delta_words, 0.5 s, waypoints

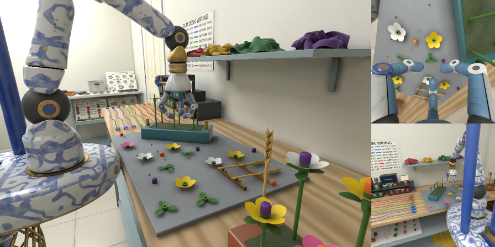R -24 182 710, 0 100 0, 91 0 42, 33, tips 0 -29 133, 20 11 133, -19 11 133. Base. Camera 323, -1 28 96, 100 3 0

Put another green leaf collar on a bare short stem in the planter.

R right 11 down 89 near 25 ccw 5 tipleft 1 close 11t500509499i495497498m506497497 B500500500
